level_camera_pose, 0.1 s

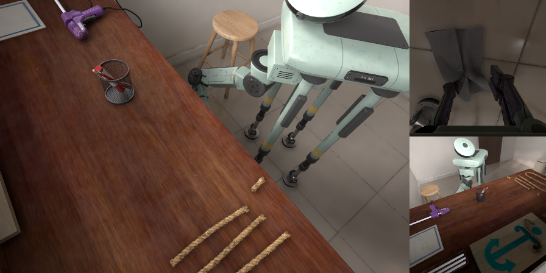R 147 1219 593, 0 100 1, -69 0 72, 50. Camera 1312, 8 84 54, 100 -10 0
R537805398500600501431500572050

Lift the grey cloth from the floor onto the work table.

R536809399500600501432500573050
